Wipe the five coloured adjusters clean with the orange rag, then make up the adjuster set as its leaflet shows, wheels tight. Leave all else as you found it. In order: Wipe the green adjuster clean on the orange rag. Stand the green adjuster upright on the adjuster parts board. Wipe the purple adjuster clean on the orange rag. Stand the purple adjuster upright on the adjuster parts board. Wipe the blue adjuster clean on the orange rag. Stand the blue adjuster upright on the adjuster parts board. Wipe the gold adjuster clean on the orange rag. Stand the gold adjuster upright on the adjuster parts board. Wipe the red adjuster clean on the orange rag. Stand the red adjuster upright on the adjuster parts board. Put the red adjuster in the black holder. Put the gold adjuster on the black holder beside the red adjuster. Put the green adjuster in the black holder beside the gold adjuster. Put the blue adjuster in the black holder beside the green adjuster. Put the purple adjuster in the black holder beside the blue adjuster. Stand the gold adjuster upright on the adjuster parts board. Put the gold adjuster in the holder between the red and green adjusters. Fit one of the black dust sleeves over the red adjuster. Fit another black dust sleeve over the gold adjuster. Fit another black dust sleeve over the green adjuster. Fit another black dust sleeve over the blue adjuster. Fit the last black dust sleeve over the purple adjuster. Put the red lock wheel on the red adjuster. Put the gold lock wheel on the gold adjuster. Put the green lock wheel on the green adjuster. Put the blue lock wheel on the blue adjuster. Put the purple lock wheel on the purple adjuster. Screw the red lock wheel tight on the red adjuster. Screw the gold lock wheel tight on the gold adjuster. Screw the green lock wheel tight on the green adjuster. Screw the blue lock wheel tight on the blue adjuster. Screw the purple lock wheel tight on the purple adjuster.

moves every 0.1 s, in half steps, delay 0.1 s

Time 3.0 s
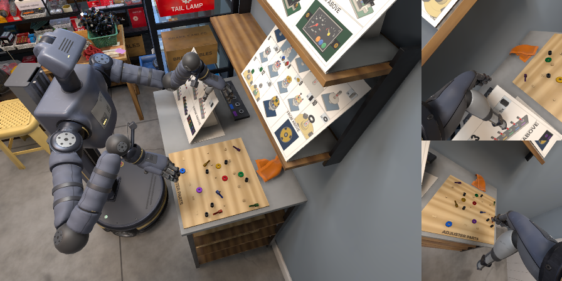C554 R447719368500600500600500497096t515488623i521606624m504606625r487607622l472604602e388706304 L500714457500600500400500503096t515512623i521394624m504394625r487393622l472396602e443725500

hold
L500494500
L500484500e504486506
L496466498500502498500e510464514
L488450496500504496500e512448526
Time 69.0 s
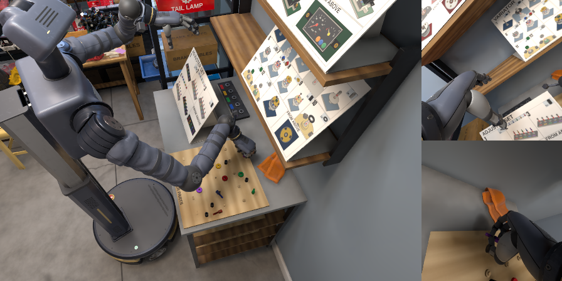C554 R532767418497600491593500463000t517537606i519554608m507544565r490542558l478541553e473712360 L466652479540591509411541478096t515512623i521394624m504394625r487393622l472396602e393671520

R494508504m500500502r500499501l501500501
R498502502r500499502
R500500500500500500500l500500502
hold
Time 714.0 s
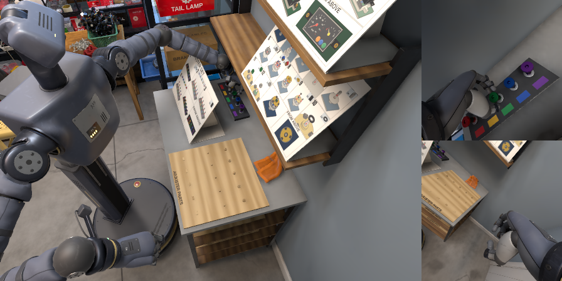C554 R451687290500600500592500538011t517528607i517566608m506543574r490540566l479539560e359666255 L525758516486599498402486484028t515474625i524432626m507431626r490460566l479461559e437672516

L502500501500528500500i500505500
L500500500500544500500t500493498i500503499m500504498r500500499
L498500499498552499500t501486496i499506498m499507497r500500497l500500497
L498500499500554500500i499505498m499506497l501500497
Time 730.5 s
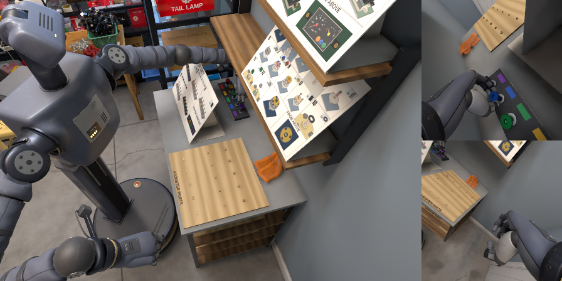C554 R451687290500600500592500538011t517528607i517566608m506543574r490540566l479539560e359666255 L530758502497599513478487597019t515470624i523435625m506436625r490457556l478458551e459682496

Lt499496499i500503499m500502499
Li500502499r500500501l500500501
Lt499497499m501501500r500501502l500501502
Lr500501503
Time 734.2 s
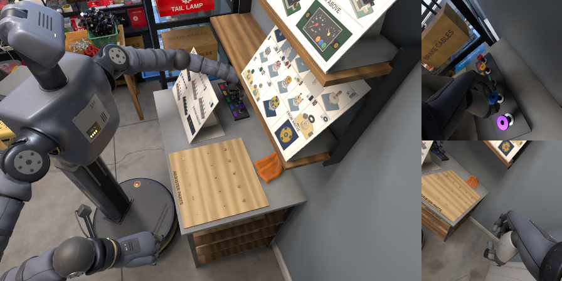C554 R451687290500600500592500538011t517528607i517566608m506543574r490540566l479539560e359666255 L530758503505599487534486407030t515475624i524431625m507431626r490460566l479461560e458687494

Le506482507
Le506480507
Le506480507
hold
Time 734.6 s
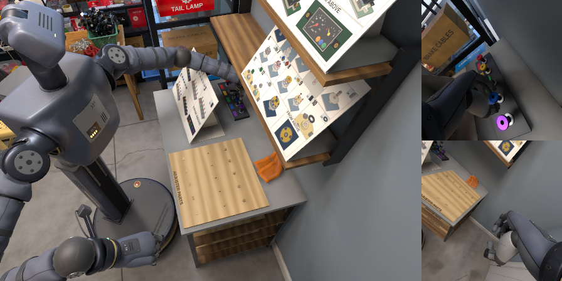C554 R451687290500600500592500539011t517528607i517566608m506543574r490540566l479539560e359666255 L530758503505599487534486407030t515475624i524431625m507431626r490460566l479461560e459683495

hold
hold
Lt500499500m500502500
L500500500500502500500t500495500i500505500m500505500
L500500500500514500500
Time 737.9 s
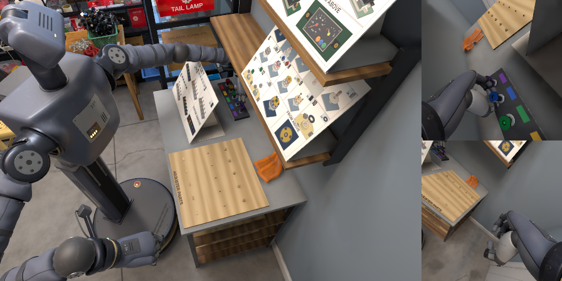C554 R451687290500600501592500539011t517528607i517566608m506543574r490540566l479539560e359666255 L530758502496599513468486594019t514470624i524436625m506435625r490457556l478458551e457681499

hold
hold
L500500500500494500500t500494499i500502500m500504499
L500500500500482500500t500499500i500501500m500501500
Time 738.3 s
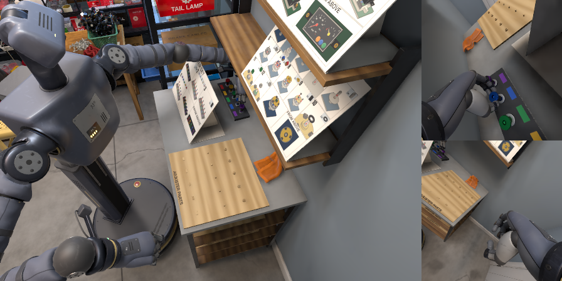C554 R451687290500600501592500538011t517528607i517566608m506543574r490540566l479539560e359666255 L530758502495599513466486593019t514470624i524436625m506435625r490457556l478458551e457681499

L499496502500448500500t500502500i500499500m500499500
L500490504500416500500t500503500i500497500m500497500
L499486502500406500500i500497500e442454560
L500488500501412498500m500498500
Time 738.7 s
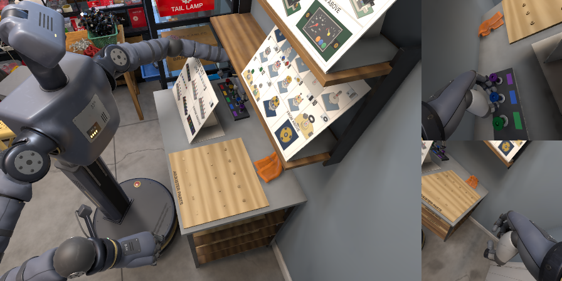C554 R451687290500600501592500539011t517528607i517566608m506543574r490540566l479539560e359666255 L530756503489599510425485565025t514473624i524433625m506433626r490457556l478458551e446676510

L500494500499420497500t501502500m500498500r500501504l500501503
L502498501498426499500i500499500
L502500501498430499500r500502507l501502506
L501500503500432500500t500501500i500499500l500501504
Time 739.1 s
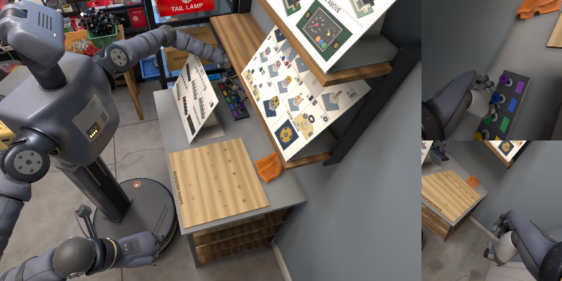C554 R451687290500600501592500538011t517528607i517566608m506543574r490540566l479539560e359665255 L530755502486599503402486516028t515475624i524432625m506431626r490459560l478460554e442670514

L499500502500430500500r500499503l500500503
L499500504500426500500r500500502l500500502
L499500502500420500500r500500502
L501500503500410500500r500501502
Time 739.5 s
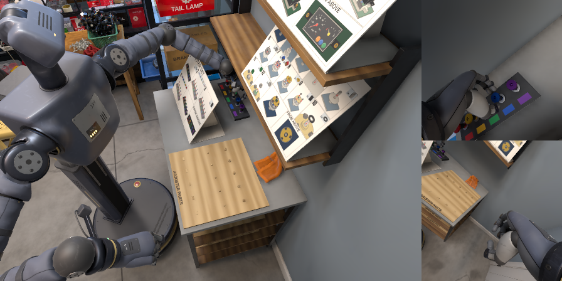C554 R451687290500600500592500538011t517528607i517566608m506543574r490540566l479539560e359665255 L530755503487599495408486464029t515475624i524431625m506431626r490459564l478460558e442670514

L501500503500400500500l500500501
L499500502500394500500
L497500501500392500500e542532462
L496506500500392500500r500500501l501501501
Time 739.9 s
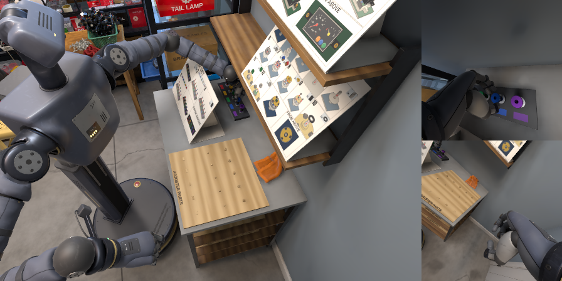C554 R451687290500600500592500538011t517528607i517566608m506543574r490540566l479539560e359665255 L530755503495599487458486411029t515475624i524431625m506431626r490459565l478460559e448676508

L497508501502392501500
L496512499499392502500
L497512497499412502500
L497508497499454502500
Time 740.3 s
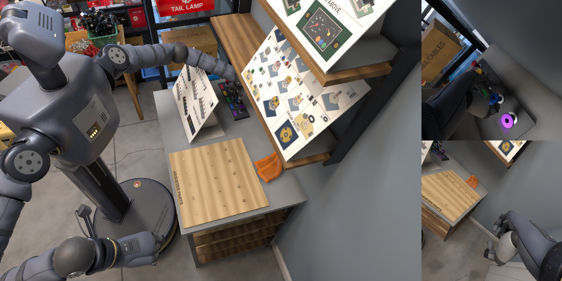C554 R451687290500600500592500538011t517528607i517566608m506543574r490540566l479539560e359666255 L530757503505599487529486405029t515475624i524431625m506431626r490460566l479461560e458683497

hold
hold
hold
hold
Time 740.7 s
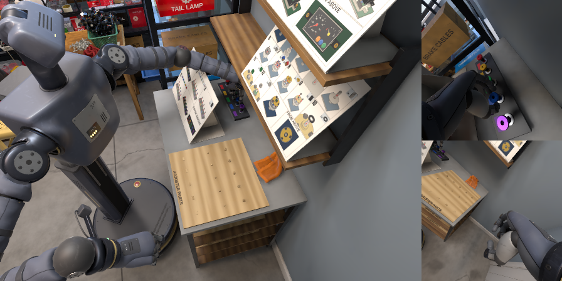C554 R451687290500600500592500539011t517528607i517566608m506543574r490540566l479539560e359666255 L530758503505599487534486407029t515475624i524431625m506431626r490460566l479461560e459684495

L500500500500504500500t500498500i500502500m501504499
L500500500500514500500t500496500i500504500m501505499
L502500501500548500500m500505500
L502500501500586500500t500499500i500501500m499500500e467472550
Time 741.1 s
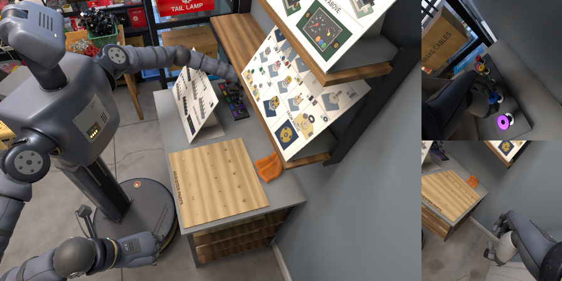C554 R451687290500600501592500538011t517528607i517566608m506543574r490540566l479539560e359666255 L530758503503599486519486403023t515473624i524434625m507434625r490460566l479461560e457683498

L502500501500604500500t501489497i499504499m499505498r500500498l500500499
L502500501500606500500t502478492i498509497m500510495r500500497l500500497
L503500499500608500500t503473490i498512496m500513494l501500497
L503498497500608500500t502477492m500512495r500500497
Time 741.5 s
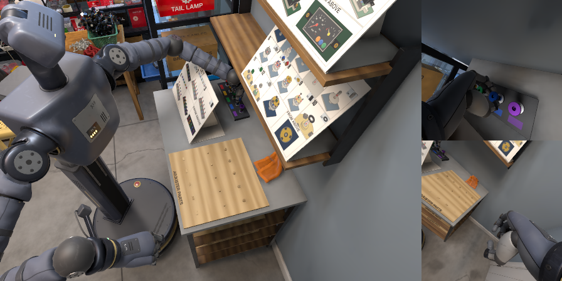C554 R451687290500600501592500539011t517528607i517566608m506543574r490540566l479539560e359666255 L530758503492599489446486417018t516469623i523435625m506436624r490460564l479461557e448676509

L501498496498604499500i498513496m500513495r500500497l501499497
L501498496498600499500t501480494i498511497m500512496
L501498498498590499500t500483494i499510497m500510496r500500497l500500498
L501500498499580497500t500486495i499507498m500508497r500500497l500500498
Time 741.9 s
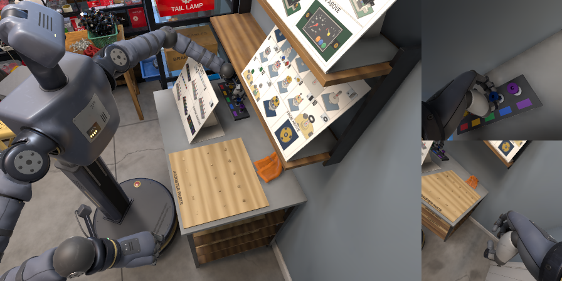C554 R451687290500600501592500539011t517528607i517566608m506543574r490540566l479539560e359666255 L530758502486599497405485474018t516469624i524436625m506436625r490460561l479460555e443671514

L501500498499572497500t499488496i499506498m500506498l500500498
L501500498500568500500t499490497r500499497l500499498
L501500498500568500500i499505499
L501500498500568500500l500499499
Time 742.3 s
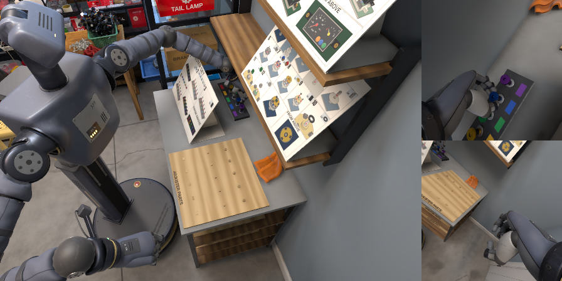C554 R451687290500600501592500538011t517528607i517566608m506543574r490540566l479539560e359666255 L530758502486599504404486524019t515470624i524436625m506436625r491459557l479460552e443672513

L499500497500572500500t500488497r499499499l500499499
L499500497500580500500
L498500499500590500500e541530460
L498500499500598500500t500489497r500499499
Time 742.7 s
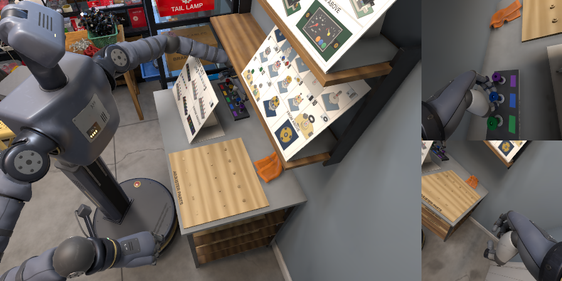C554 R451687290500600500592500538011t517528607i517566608m506543574r490540566l479539560e359666255 L530758502490599511433486573019t515470624i524436625m506436625r490458557l478459551e448678508

L497500497500588500500
L497500497500552500500t500490497m500506498r500499499l500499500
Lt500491497m500505498
hold
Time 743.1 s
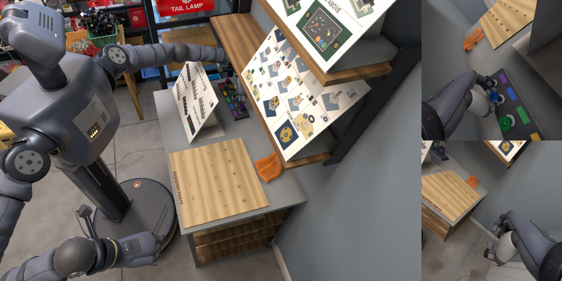C554 R451687290500600500592500538011t517528607i517566608m506543574r490540566l479539560e359666255 L530758502496599513468486594019t515470624i524436625m506436625r490457556l478458551e457681499

hold
Lt500488497m500506498
Lt500489497
L502500501500496500500t500496499i500502499m500502499
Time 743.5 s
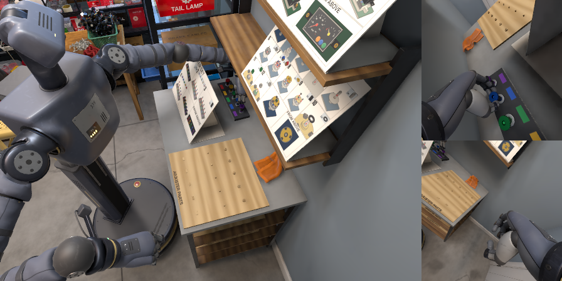C554 R451687290500600500592500538011t517528607i517566608m506543574r490540566l479539560e359666255 L530758502496599513468486594019t515470623i524436625m506436625r490457556l478458551e457681499

L500500500500488500500t500501500i500499500m500499500
L501496503500456500500t500502500i500498500m500498500
L501490503502420501500t500503500i500497500m500497500
L501486503500406500500e439456563
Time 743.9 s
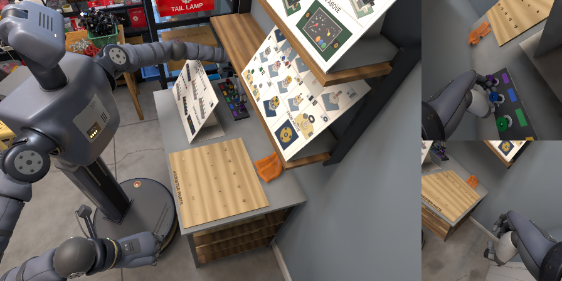C554 R451687290500600501592500539011t517528607i517566608m506543574r490540566l479539560e359666255 L530757502491599512440485579024t515473624i524433625m506433625r490457556l478458551e450679506

L500486500499410497500e454450549
L500492500499418497500i500499500m500499500r500501502l500500502
L502496501498426499500t500501500i500499500m500499500r500502506l501502505
L501500503498430499500m500499500r500501505l501503505
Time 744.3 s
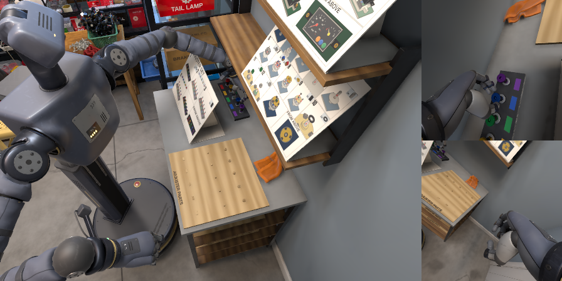C554 R451687290500600501592500538011t517528607i517566608m506543574r490540566l479539560e359666255 L530755502487599505406486531027t515474624i524432625m506432625r490458558l478458553e443670514

L501500503500432500500t500502500r500501503l501502505
L500500500500430500500t500501501i500499500r500502503l500500503
L499498502500426500500t500501501r500502503l500500502
L501498503500422500500r500501503l500500502
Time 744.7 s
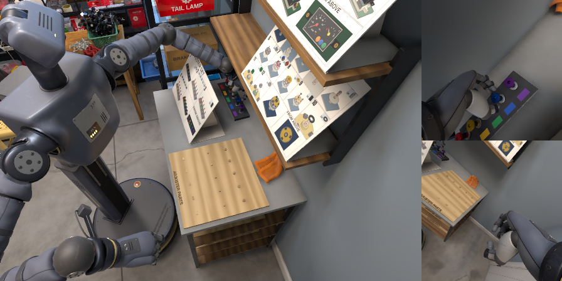C554 R451687290500600500592500538011t517528607i517566608m506543574r490540566l479539560e359666255 L530755503486599497403486480029t515475624i524431625m506431625r490461563l478460558e442669514

L502500501500412500500
L501500503500402500500
L499500502501396498500r500499501
L497502503500392500500r500499501
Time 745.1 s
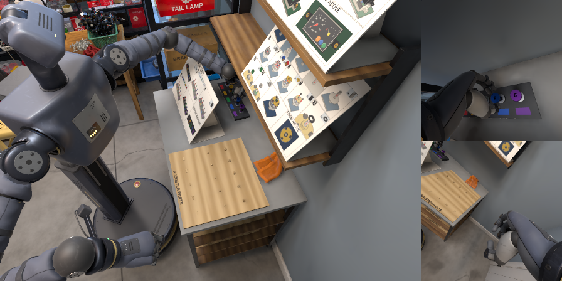C554 R451687290500600500592500539011t517528607i517566608m506543574r490540566l479539560e359666255 L530755503492599489437486423030t515476624i524431625m506431625r490461565l478460559e446673511

L496506500500392500500e549534454
L497510501501392503500
L498512499501392503500
L495514496499404502500
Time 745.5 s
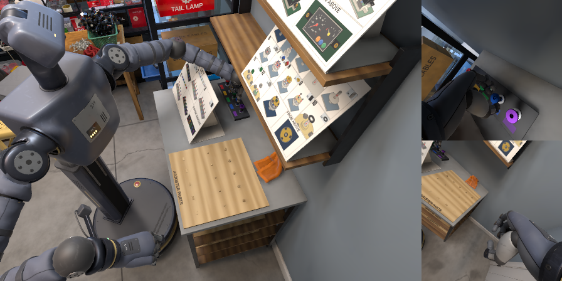C554 R451687290500600500592500538011t517528607i517566608m506543574r490540566l479539560e359666255 L530757503502599486510486401030t515476624i524431625m506431625r490460566l478460559e456681500

L495508496499444502500
hold
L497500501500498500500
hold
